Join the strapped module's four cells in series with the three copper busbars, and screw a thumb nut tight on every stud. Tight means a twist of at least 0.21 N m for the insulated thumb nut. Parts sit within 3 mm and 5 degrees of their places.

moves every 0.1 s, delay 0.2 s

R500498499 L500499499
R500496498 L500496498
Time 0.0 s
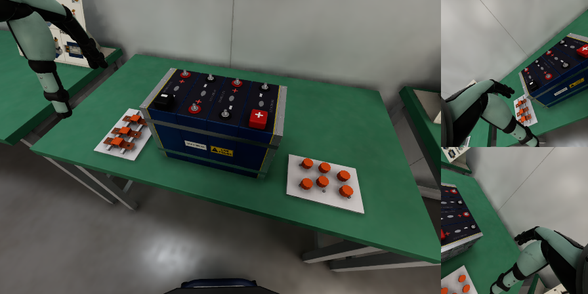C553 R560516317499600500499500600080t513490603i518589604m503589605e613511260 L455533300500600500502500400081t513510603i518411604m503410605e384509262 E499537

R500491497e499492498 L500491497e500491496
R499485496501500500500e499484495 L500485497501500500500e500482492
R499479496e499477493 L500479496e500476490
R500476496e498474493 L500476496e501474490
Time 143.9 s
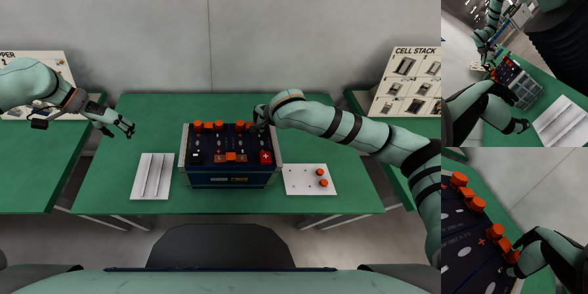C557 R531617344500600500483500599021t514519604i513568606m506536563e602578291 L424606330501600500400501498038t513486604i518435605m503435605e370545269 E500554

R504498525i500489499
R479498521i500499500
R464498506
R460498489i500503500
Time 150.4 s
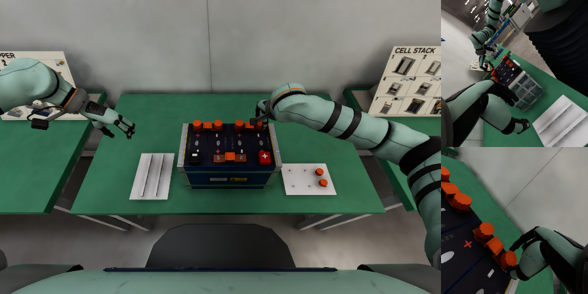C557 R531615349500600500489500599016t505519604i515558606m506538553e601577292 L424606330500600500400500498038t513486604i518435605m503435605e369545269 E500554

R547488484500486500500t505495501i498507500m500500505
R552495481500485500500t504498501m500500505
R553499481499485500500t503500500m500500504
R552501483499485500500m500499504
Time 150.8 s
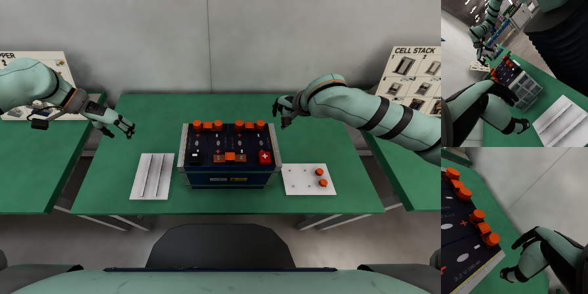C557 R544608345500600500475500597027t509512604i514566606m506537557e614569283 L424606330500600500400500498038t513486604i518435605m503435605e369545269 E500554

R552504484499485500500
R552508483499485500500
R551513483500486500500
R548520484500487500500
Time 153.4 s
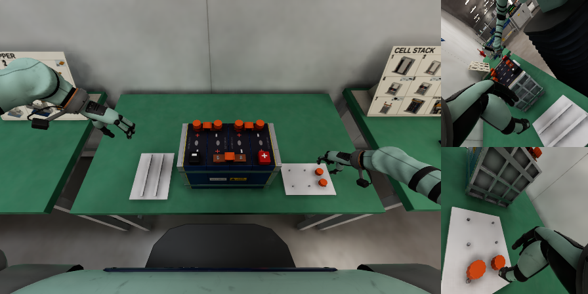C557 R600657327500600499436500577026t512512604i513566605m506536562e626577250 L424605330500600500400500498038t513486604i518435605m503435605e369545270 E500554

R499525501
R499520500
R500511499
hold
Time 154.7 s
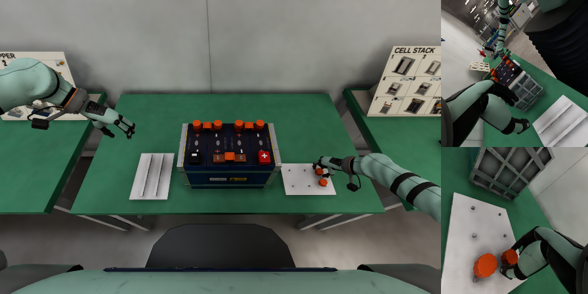C557 R600669328500600499436500577018t513517604i512560606m506536562e621586251 L424606330500600500400500498038t513486604i518435605m503435605e369545270 E500554

Rt500502499i500497499
Rt500508498i501491497m500500498
Rt501514496i503486495m500500497
R500496499t501517496i503485495
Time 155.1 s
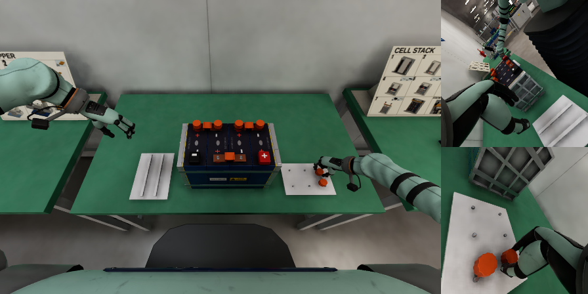C557 R600669328500600499436500577014t513519605i512557606m506536562e621586252 L424605330500600500400500498038t513486604i518435605m503435605e369545270 E500554

R500483499m500500497
R500469499m500500497
R499457499
R498450499m500500497
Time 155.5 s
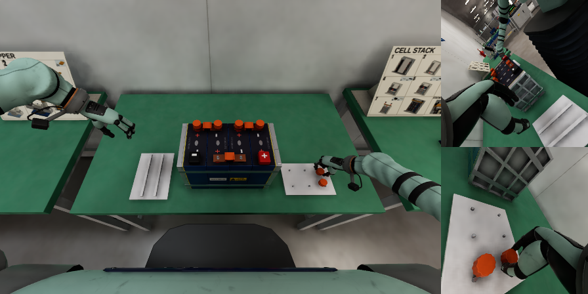C557 R600666328500600499436500577012t513520604i514555605m506536559e622584251 L424605330500600500400500498038t513486604i518435605m503435605e368545270 E500554

R497448498
R495449498
R491449498500499501500t502516496m500500498e508462500
R487449498500498501500
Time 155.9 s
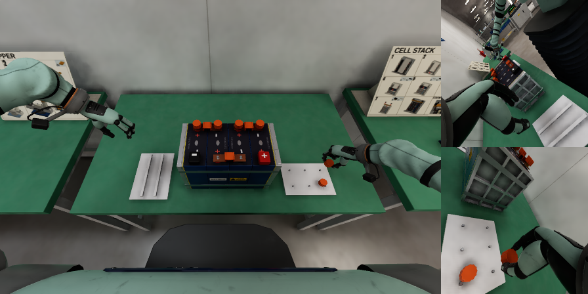C557 R599646328500600500437500577012t513520604i514555605m506536556e629569249 L424605330500600500400500498038t513486604i518435605m503435605e368545270 E500554

R481451498
R474454497499498501500m500501499
R467460497
R462466497500499500500
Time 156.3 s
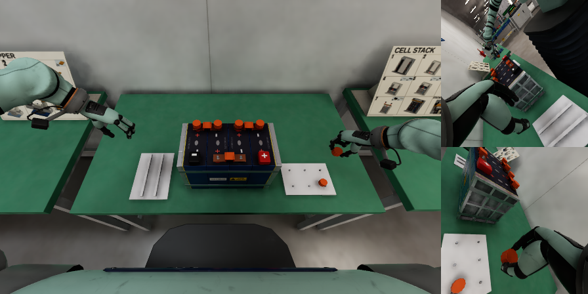C557 R594625327500600500435500576012t513520604i514555605m506536554e632552248 L424605330500600500400500498038t513486604i518435605m503435605e368545270 E500554

R458474496500498500500
R454481494
R451487493500499501500
R450491493500498501500
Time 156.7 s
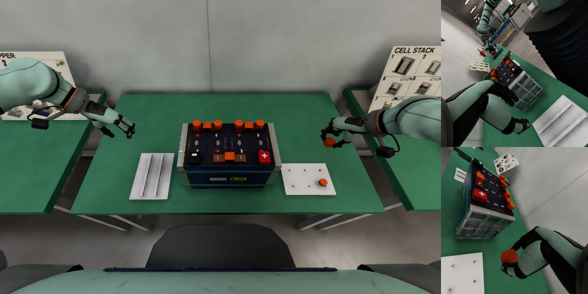C557 R578610326501600499434501575013t513520604i514555605m506537553e631546251 L424605330500600500400500498038t513486604i518435605m503435605e369545270 E500554

R450495493
R450498494500499501500
R451499495500499501500
R451499496500498500500
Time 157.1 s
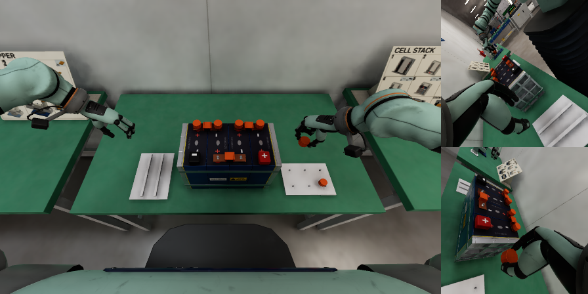C557 R556607324500600499432501573013t513521604i514555605m506537553e628555262 L424605330500600500400500498038t513486604i518435605m503435605e369545270 E500554

R450499494
R450498492501499501500
R451499492501499501500
R455503492
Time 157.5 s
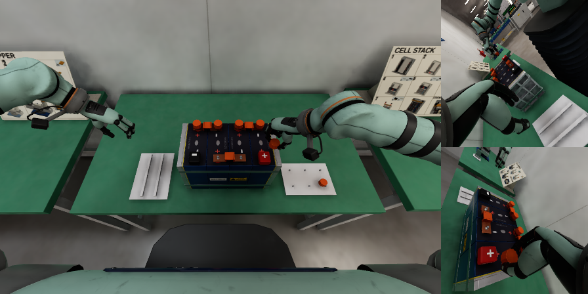C557 R534607322501600499431501572013t513521604i514555605m506537553e618566278 L424605330500600500400500498038t513486604i518435605m503435605e369545270 E500554

R469511494500499500500t503516496
R484516496
R495511498
R500503498
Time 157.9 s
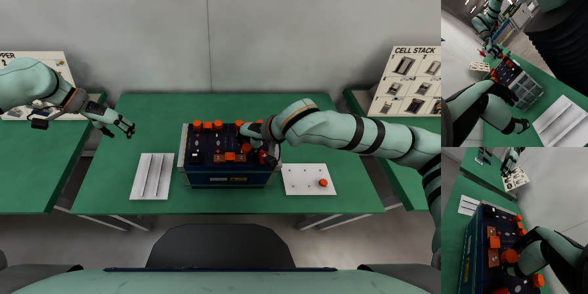C557 R516610319500600499430501571013t513521604i514555605m506537553e605574290 L424606330500600500400500498038t513486604i518435605m503435605e369545269 E500554

hold
hold
hold
hold
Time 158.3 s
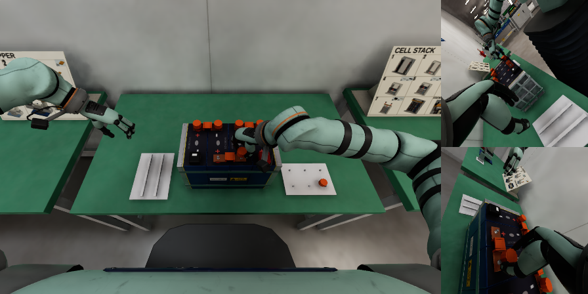C557 R514613319500600500430500571013t515521604i514555605m506537553e603577290 L424605330500600500400500498038t513486604i518435605m503435605e369545269 E500554

hold
R502499499
hold
hold
hold
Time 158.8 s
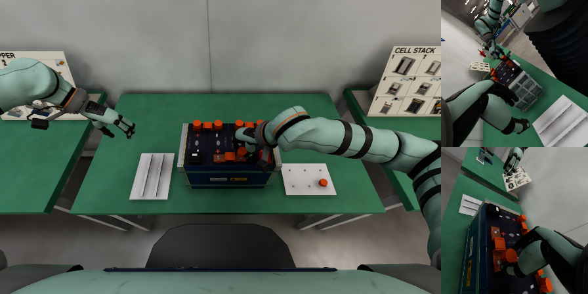C557 R514613319500600499430500571013t515521604i514555605m506537553e603577290 L424605330500600500400500498038t513486604i518435605m503435605e369545269 E500554

R501501498
R502504497
R501505499
R500505502t500516496
R500504501
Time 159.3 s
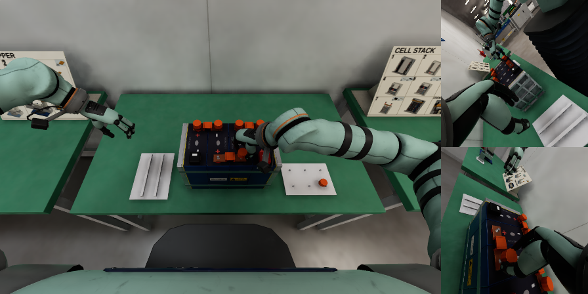C557 R515614319500600499430500571013t515521604i514555605m506537553e603578289 L424605330500600500400500498038t513486604i518435605m503435605e369545269 E500554

R501503499500502500500
R502501498500510500500
R502500499500520500500
R501500499500526500500e485515502
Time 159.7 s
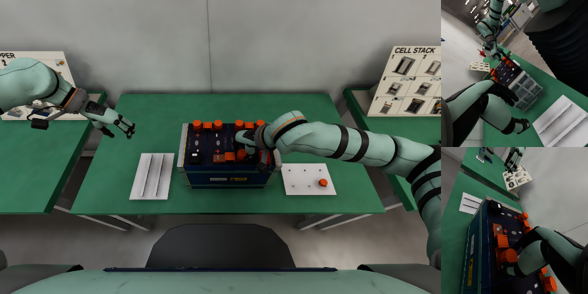C557 R514617319500600499430501572013t514521604i514555605m506537553e603580289 L424605330500600500400500498038t513486604i518435605m503435605e369545269 E500554

R501500499501529500500
R501500499501528500500
R501500499500525500500
R501500499500515500500
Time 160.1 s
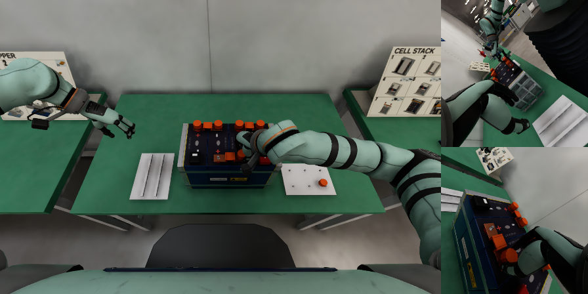C557 R514617319500600499460500592013t514521604i514556605m506537553e597585290 L424606330500600500400500498038t513486604i518435605m503435605e369545270 E500554

hold
hold
R500501498t502512497i501488497
R498502499t500504499i500496499
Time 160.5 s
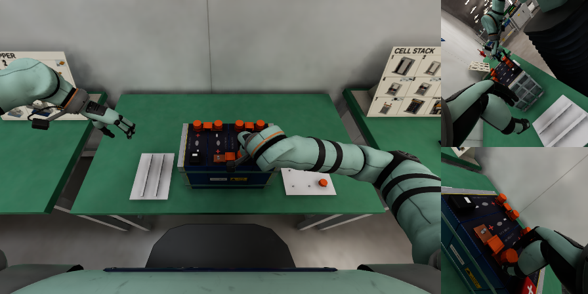C557 R514617319499600500483500599013t513521604i514556605m506537553e592589291 L424606330500600500400500498038t513486604i518435605m503435605e369545270 E500554

R494501506t500499500i500501500
R489501512t501499500
R484500508t502501500i500504500
R483499499
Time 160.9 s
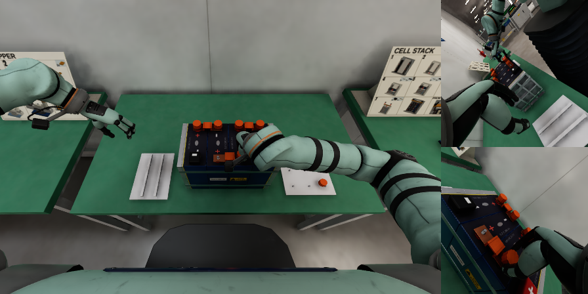C557 R512617320499600500483500599016t511517605i514555605m506537553e590589292 L424606330500600500400500498038t513486604i518435605m503435605e369545270 E500554

R492498485500500500500
R505498472
R524499476m500500502
R538500490i500498500m500499503
